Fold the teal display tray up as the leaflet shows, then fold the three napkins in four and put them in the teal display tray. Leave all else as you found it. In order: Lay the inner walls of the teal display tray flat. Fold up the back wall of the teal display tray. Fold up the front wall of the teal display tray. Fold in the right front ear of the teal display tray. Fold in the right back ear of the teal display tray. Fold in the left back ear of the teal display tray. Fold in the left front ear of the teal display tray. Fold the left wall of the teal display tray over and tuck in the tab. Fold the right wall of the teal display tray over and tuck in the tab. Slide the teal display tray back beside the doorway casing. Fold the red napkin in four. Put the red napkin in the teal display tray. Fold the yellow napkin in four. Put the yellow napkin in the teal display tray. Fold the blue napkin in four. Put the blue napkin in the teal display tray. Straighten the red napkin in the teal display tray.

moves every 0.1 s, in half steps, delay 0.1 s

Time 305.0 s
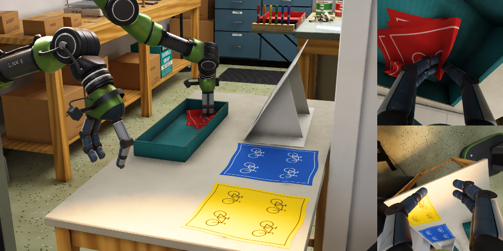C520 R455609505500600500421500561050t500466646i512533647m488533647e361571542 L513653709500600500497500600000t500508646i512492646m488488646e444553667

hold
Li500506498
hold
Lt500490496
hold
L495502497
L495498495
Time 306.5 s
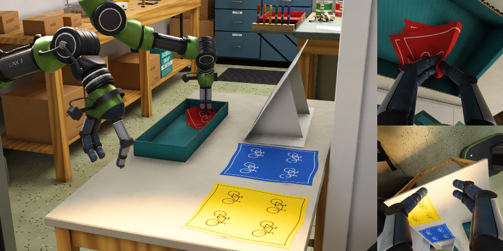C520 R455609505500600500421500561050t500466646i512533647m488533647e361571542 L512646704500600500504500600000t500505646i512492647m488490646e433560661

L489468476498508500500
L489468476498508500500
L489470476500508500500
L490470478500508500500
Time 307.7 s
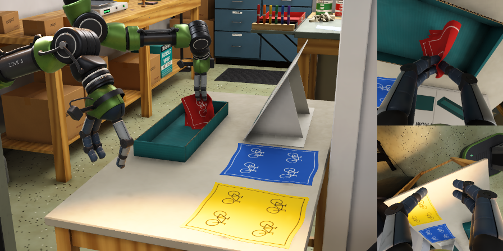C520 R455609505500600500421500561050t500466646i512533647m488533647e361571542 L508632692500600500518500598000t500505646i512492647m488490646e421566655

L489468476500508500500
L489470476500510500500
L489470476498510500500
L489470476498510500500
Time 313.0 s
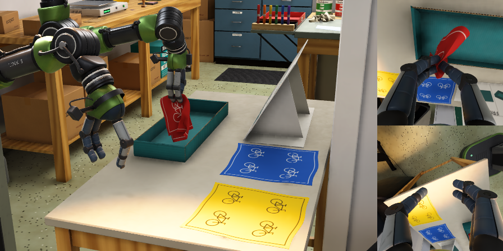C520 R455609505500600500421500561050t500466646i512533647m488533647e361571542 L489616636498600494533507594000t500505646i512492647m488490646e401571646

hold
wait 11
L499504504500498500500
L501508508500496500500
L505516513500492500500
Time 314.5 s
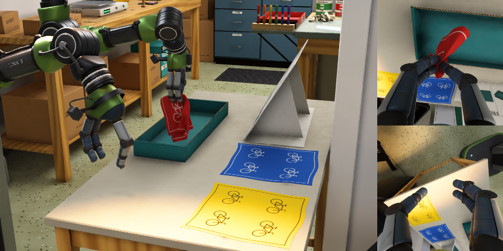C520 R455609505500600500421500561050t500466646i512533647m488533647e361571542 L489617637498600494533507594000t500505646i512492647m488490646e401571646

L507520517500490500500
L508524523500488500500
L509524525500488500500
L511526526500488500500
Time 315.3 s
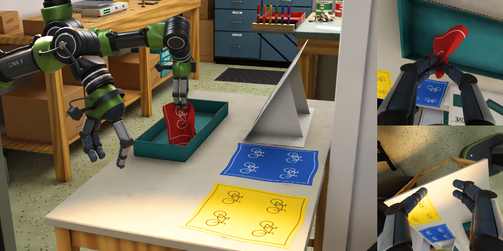C520 R455609505500600500421500561050t500466646i512533647m488533647e361571542 L492625644498600493521507598000t500505646i512492647m488490646e404570646

L510516533500492500500
L511514535498492500500
L512512534498494498500
L512514534498494500500
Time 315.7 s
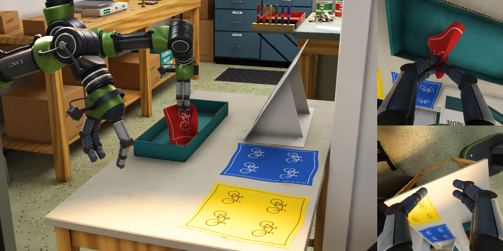C520 R455609505500600500421500561050t500466646i512533647m488533647e361571542 L494628650499600492515508599000t500505646i512492647m488490646e407570647

L512514532500492500500
L512514534500492500500
L512512534500492498500
L513512536
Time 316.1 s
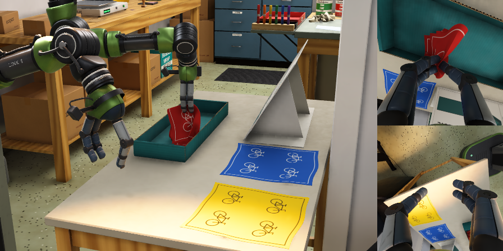C520 R455609505500600500421500561050t500466646i512533647m488533647e361571542 L497631656499600491511509599000t500505646i512492647m488490646e409569648

L511512535498496500500
L511512535
L508510533498498500500
L510510533
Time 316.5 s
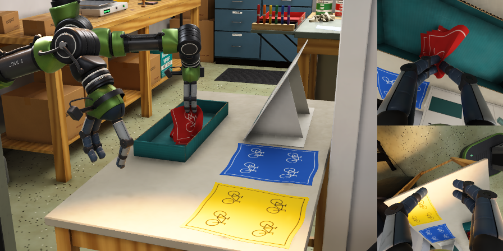C520 R455609505500600500421500561050t500466646i512533647m488533647e361571542 L499633662499600490509510599000t500505646i512492647m488490646e412569649

L510508533498500498500
L511508535
L511508535498500498500
L511510537498498500500
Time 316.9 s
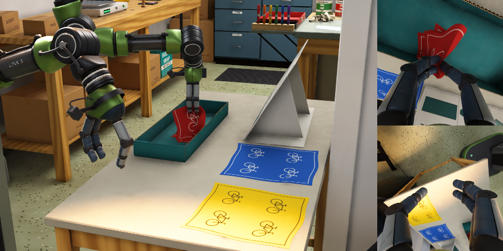C520 R455609505500600500421500561050t500466646i512533647m488533647e361571542 L501635668499599489509511599000t500505646i512492647m488490646e414568650

L511510537498498500500
L511508537498498500500
L511508537496500501500
L511510535
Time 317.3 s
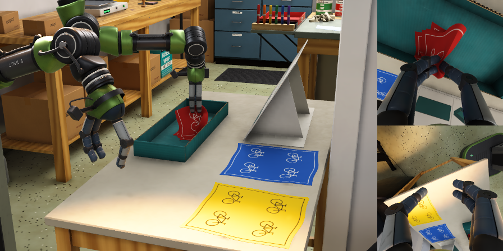C520 R455609505500600500421500561050t500466646i512533647m488533647e361571542 L503637674499599487508513599000t500505646i512492647m488490646e418567652

L509510535
L509514535498500498500
L509514535496500499500
L511516535
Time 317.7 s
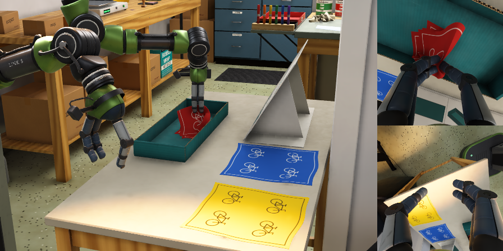C520 R455609505500600500421500561050t500466646i512533647m488533647e361571542 L505639679498599486508514599000t500505646i512492647m488490646e420566654

L508516533
L510516533498502500500
L508516533496502501500
L508516533
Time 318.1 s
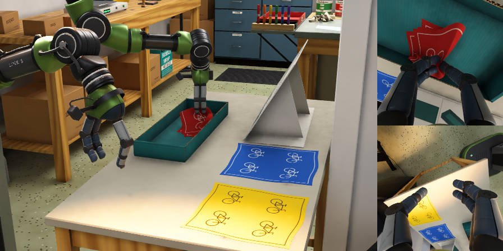C520 R455609505500600500421500561050t500466646i512533647m488533647e361571542 L507643686498599483508517598000t500505646i512492647m488490646e425564657

L508516533498500498500
L508516533498500498500
L510514533496500499500
L510514533
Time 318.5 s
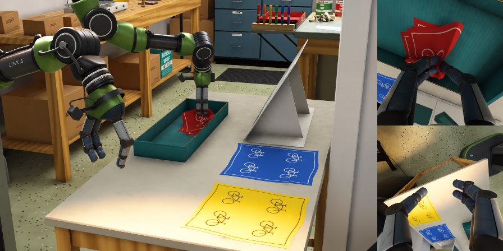C520 R455609505500600500421500561050t500466646i512533647m488533647e361571542 L509645691498598481509519598000t500505646i512492647m488490646e428563660

L510512533496502501500
L509514535
L507512535496504501500
L507512535496504499500
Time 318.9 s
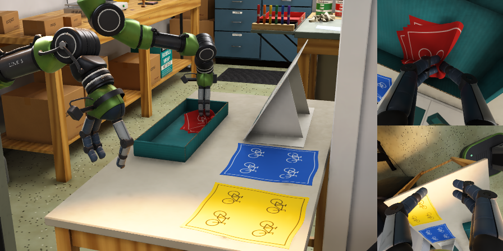C520 R455609505500600500421500561050t500466646i512533647m488533647e361571542 L511648697498598479509521597000t500505646i512492647m488490646e434560664

L506508533496504499500
L505506529498504498500
L502504522498502500500
hold
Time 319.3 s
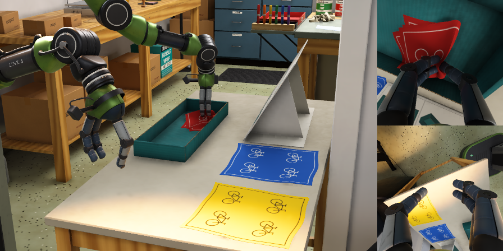C520 R455609505500600500421500561050t500466646i512533647m488533647e361571542 L512650703497597476512524596000t500505646i512492647m488490646e439556668

hold
hold
hold
L498498500500504500500
L498498500500508500500
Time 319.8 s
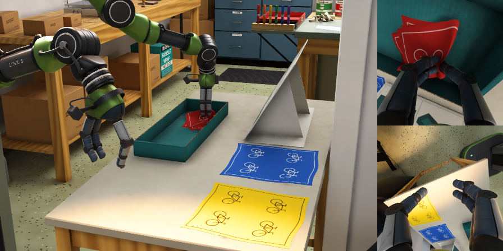C520 R455609505500600500421500561050t500466646i512533647m488533647e361571542 L512651704497597476512524596000t500505646i512492647m488490646e440555669

L498498502502512500500
L497500505502514500500
L497500505502518500500
L495500507502518500500
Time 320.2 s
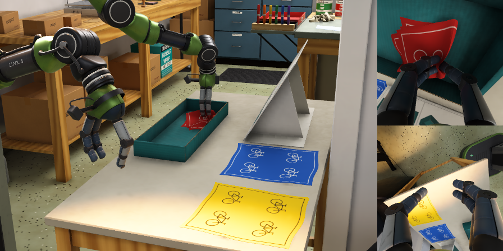C520 R455609505500600500421500561050t500466646i512533647m488533647e361571542 L512651705495597477519524595000t500505646i512492647m488490646e440555670

L497498507502520498500
L495498507500518498500
L497498507500518498500
L497498507502518500500
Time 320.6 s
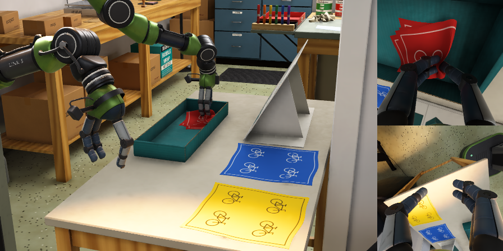C520 R455609505500600500421500561050t500466646i512533647m488533647e361571542 L512651706493597478530523593000t500505646i512492647m488490646e439555670

L497500505502516500500
L497498505502512500500
hold
L498498500500504500500
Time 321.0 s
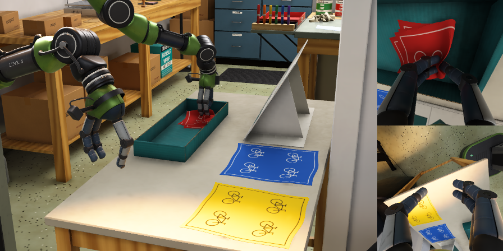C520 R455609505500600500421500561050t500466646i512533647m488533647e361571542 L512651707491597479538522590000t500505646i512492647m488490646e439555670

hold
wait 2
Lt500494497i500505498m500504499
Lt500503499i500498499m500498500
Lt500513500i500491500m500492500
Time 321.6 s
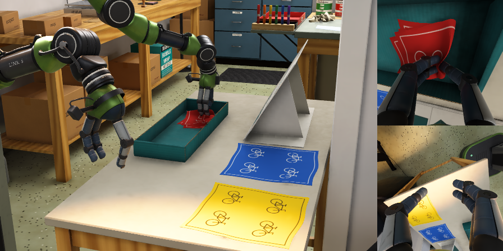C520 R455609505500600500421500561050t500466646i512533647m488533647e361571542 L512652707491597479539523589000t500505646i512492647m488490646e439555670

Lt500516500i500488500m500490500
hold
hold
Li500498500
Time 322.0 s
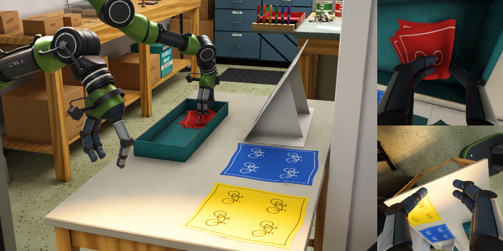C520 R455609505500600500421500561050t500466646i512533647m488533647e361571542 L512652707491597479539523589021t500520645i512481646m488481646e439555670

hold
L498496498
L496494499
L496492499
L496490499
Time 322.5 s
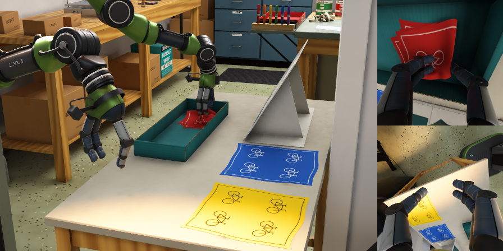C520 R455609505500600500421500561050t500466646i512533647m488533647e361571542 L512651707491597479539523589024t500521645i512480646m488480646e439555670

L498486500
L498480498
L496470499
L495458497
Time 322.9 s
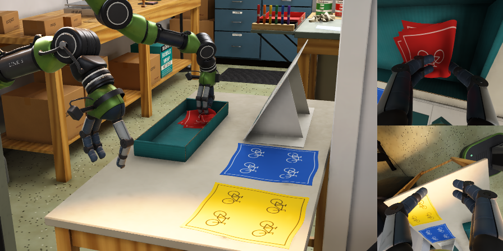C520 R455609505500600500421500561050t500466646i512533647m488533647e361571542 L512649707491597479539523589024t500521645i512480646m488480646e438556670

L495448495502498500500
L492444489504498497500
L490444481507496497500
L489446474509496496500
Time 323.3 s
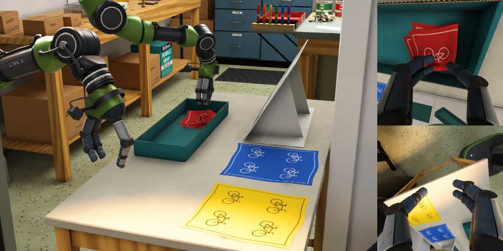C520 R455609505500600500421500561050t500466646i512533647m488533647e361571542 L511640706492598482538520590024t500521645i512480646m488480646e432560666

L488448470511494496500
L488450470513494495500
L486452470513494495500
L486452470513494495500
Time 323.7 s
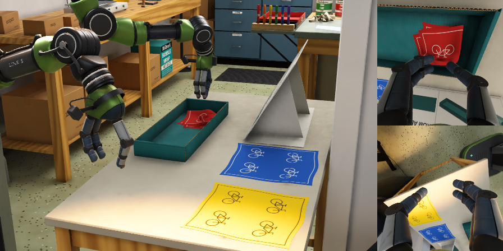C520 R455609505500600500421500561050t500466646i512533647m488533647e361571542 L510632702495599488535513593024t500521645i512480646m488480646e426563662

L489458474511496496500
L492466477509496496500
L493478485
hold
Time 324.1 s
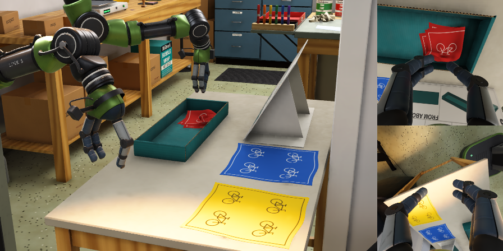C520 R455609505500600500421500561050t500466646i512533647m488533647e361571542 L508625697498600495533505594024t500521645i512480646m488480646e421566657

hold
hold
R501496504t500504500i500496500m500495500 L492494487500506500500t500504500i500496500m500496500
R503494507500498500500t500505500i500495500m500494500 L484486470502510498500
R508490513500496498500t500505500i500495500 L473476444504520497500
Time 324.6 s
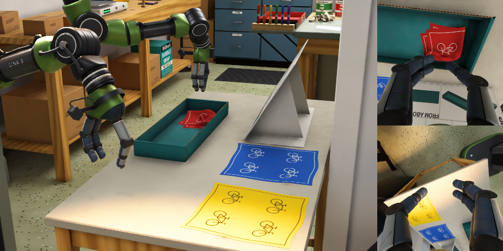C520 R455609505500600500421500561046t500468646i512531647m488531647e361571542 L508624696498600495534505594027t500523645i512479647m488479646e419567657

R511486516t500505500i500495500m500495500 L465468423505526495500
R514482520497494496500t500501500i500499500m500499500 L457464408506532497500
R514482520497494496500t500505499i500497500m500496499 L453462401506534497500
R514484522497494496500t500503500m500498500 L455462401506534497500
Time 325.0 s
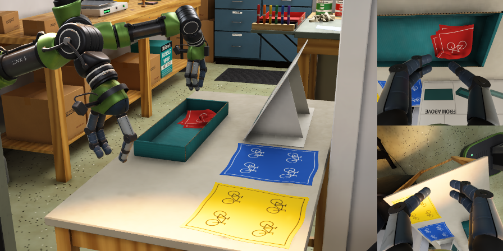C520 R458607508501600499419502559037t500472646i512527647m488526647e362571542 L502619683500600499548501587032t500525645i512476647m488476646e407570651

R516484521499494496500t500505499i500497499m500496499 L458462404505534495500
R516482521t500501500i500498500m500499500 L460462404505534495500
R516482521499494496500i500499500 L460462404503534495500
R516482521m500501500 L463466401504536497500
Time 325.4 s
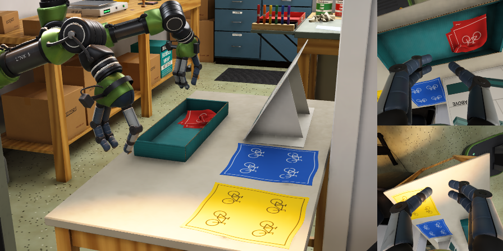C520 R461604512503600498417504556030t500476645i512524646m488523646e363571542 L495613666503600503565496576032t500525645i512476647m488476646e396571648

R517482523497494496500 L467468398502538498500
R517482523t500499500 L476472395502540498500
R515482524497494496500 L482474393502542498500
R514482522500494498500 L488474394500542498500
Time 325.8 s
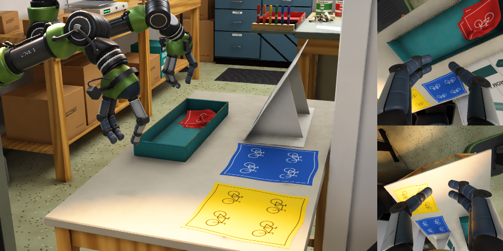C520 R464601516505600497416506553032t500475645i512524646m488524646e365571542 L491607648505600504581494559032t500525645i512476647m488476646e390571649

R514480522499494496500 L487474395499542496500
R516480521499494496500 L485472395499542496500
R515482524497494496500 L483470395499544496500
R517482523 L485472395500544498500
